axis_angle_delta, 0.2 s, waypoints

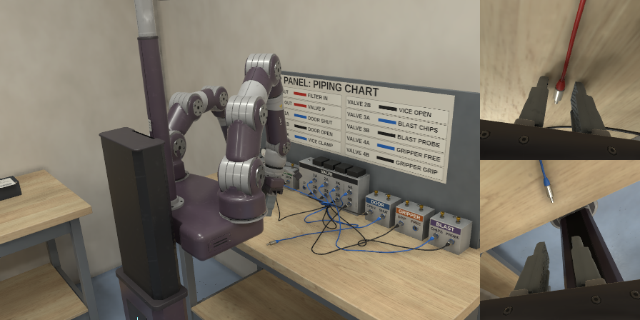R 269 -40 142, -25 8 -97, -28 -96 0, 32. L 467 252 16, 4 -34 -94, 99 15 -1, 32. Base. Camera -622 -1046 802, 59 74 -34, 77 -64 -6

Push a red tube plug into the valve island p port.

left position: -0.1 -0.1 -0.1; rotation: 0.42 -0.81 0.41 0.1; gripper: 3.2
base: 0.0 0.0 0.0
